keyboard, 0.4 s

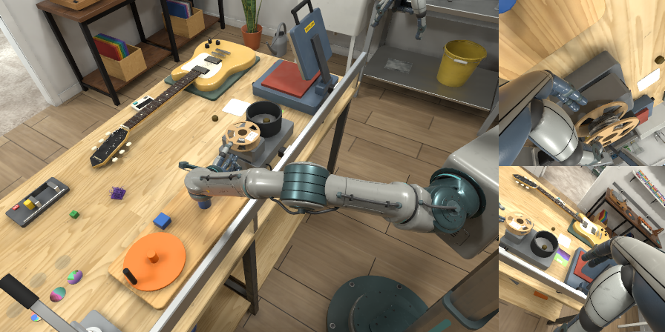R 358 404 807, 0 100 0, -78 0 63, 93, tips 15 -10 122, 24 103 119, 6 105 123, -8 32 79, -18 32 70. L -90 775 741, 41 -15 90, -7 -99 -13, 55, tips 15 -13 122, 23 -83 123, 6 -83 123, -9 -31 78, -18 -32 70. Camera 1782, -3 75 66, 100 4 0

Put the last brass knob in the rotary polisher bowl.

L> d5 w10
